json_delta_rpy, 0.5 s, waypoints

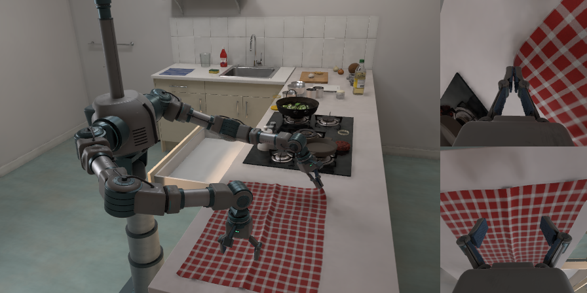R 553 -278 1011, 0 0 -100, -100 0 0, 96. L 734 311 957, 47 4 -88, -65 -66 -38, 2. Base. Camera 823 -1125 1792, -32 85 -42, 94 34 -4

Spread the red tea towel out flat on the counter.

{"right": {"position": {"x": -0.1, "y": 0.2, "z": -0.3}, "rotation": {"roll": -0.2, "pitch": 0.1, "yaw": 0.5}}, "left": {"position": {"x": 4.2, "y": 2.8, "z": -8.9}, "rotation": {"roll": 0.2, "pitch": -0.6, "yaw": 0.0}, "grip": 0.01}, "base": {"forward": 0.1, "left": 0.1, "turn_left": 0.0}}
